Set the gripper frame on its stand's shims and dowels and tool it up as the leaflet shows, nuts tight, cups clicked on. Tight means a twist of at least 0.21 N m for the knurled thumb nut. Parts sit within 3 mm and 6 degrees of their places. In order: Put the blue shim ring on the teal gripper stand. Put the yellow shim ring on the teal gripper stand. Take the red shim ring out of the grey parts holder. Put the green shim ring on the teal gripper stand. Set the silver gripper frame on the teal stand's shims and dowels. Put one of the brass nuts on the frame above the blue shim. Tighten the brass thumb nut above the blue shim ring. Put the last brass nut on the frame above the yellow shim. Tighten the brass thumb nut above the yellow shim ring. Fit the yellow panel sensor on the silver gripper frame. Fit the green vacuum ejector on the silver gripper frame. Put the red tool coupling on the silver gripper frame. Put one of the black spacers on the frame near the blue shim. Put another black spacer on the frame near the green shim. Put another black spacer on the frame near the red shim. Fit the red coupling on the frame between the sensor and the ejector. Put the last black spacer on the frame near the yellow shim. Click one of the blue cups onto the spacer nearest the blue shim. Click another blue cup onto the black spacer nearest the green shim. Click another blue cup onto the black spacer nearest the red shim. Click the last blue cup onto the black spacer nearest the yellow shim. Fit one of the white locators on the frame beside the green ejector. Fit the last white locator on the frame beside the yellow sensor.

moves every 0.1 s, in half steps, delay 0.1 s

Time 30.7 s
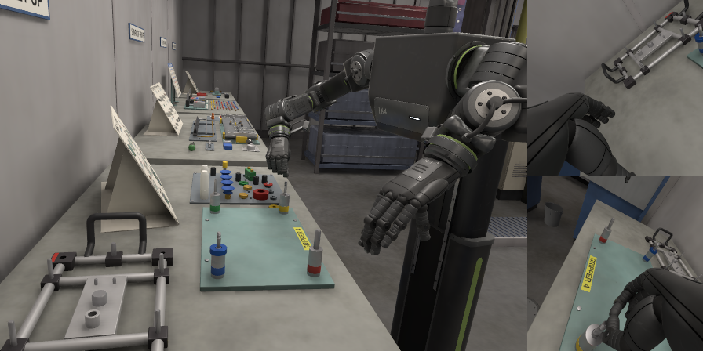C516 R521578515520598494478498402000t514532591i516544591m506537558r492534551l482534546e554527603 L548555372500600500594500534081t513510603i518411604m503410605r489410602l476412586e645506366

R496440508501508502500t498484499l500500501
R489426523501518504500l500500501e514452521
R483418540502526506500t500496500l500500501e545482520
R477418568503532508500t501499500l501499502e579518514
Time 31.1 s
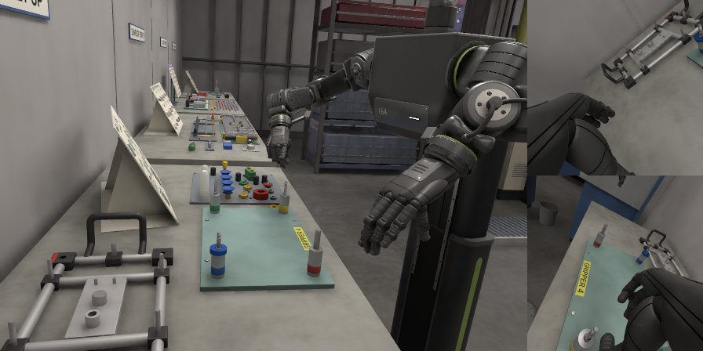C516 R520569516518598494474499404027t512512591i513567591m505537563r492533555l482533548e555522605 L548555372500600500594500534081t513510603i518411604m503410605r489410602l476412586e645506366

R478426593503536508500e602542506
R485438612505538507500e611540501
R497450622506540506500e616526497
R511460626506540506500e620514491
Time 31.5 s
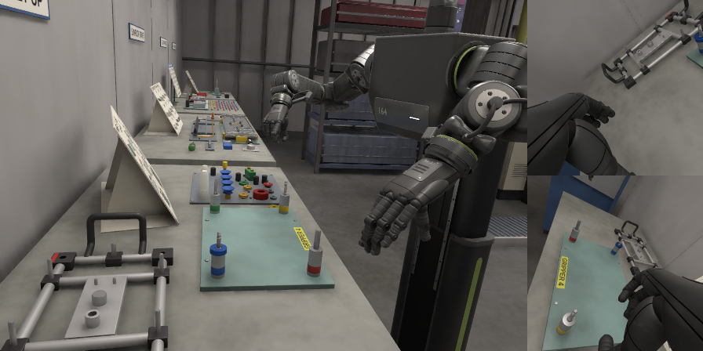C516 R516554532511599491452498412028t513511591i513568591m505537563r492533555l483532550e576528606 L548555372500600500594500534081t513510603i518411604m503410605r489410602l476412586e645506366

R524468627508540506500e628502488
R536476625508538506500e627506476
R548484623508538506500e628500465
R558490620510538505500e632490459
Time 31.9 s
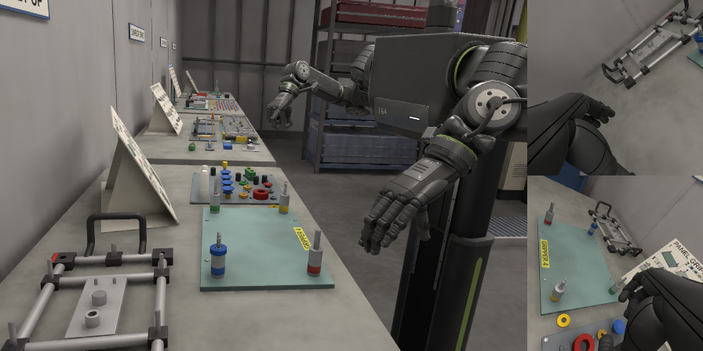C516 R518549551506600492435498424028t513511591i513568591m505537563r492533555l483532550e592529604 L548555372500600500594500534081t513510603i518411604m503410605r489410602l476412586e645506366

R564496613510538505500e627486450
R565502600510536503500
R562510584507532502500
R553516566507526502500
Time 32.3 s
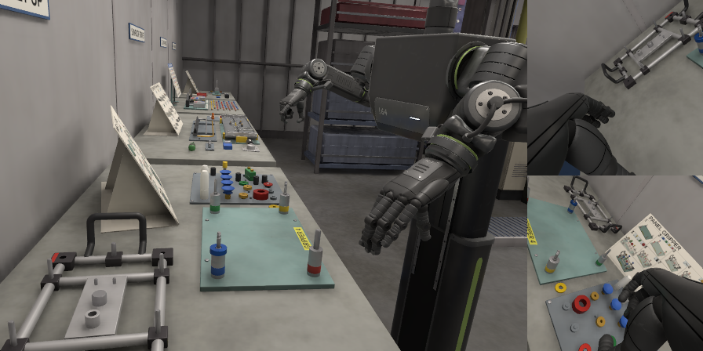C516 R528548571501600496419499441028t513511591i513568591m505537563r492533555l483532550e614528596 L549555372500600500594500534081t513510603i518411604m503410605r489410602l476412586e645507366

R543520548504520501500
R528520530504514501500
R515516518
R505510507502504499500
